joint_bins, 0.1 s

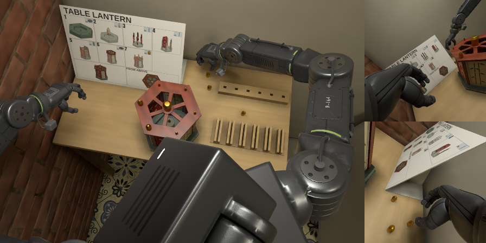R joints 64 47 -97 74 81 -24 -2, 585 -244 109, -1 1 -100, 85 53 0, 31, tips 13 17 105, 20 61 106, 5 61 105, -8 34 55, -18 32 50. L joints 75 64 -94 102 104 -30 -14, 516 198 260, -4 -27 -96, -74 66 -15, 30, tips 13 -17 105, 20 -60 106, 5 -60 105, -8 -34 56, -18 -33 50. Torso joints 877. Base. Camera 81 29 1063, 32 -11 -94, -34 -94 0

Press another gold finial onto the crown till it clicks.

124 125 131 120 137 130 117 97 128 128 128 128 128 128 128 128 128 128 128 128 128 128 128 128 128 128 128 128 128 128 96 128 128 128 128 128 128 128 128 128 128 128 128 128 128 128 128 128 128 128
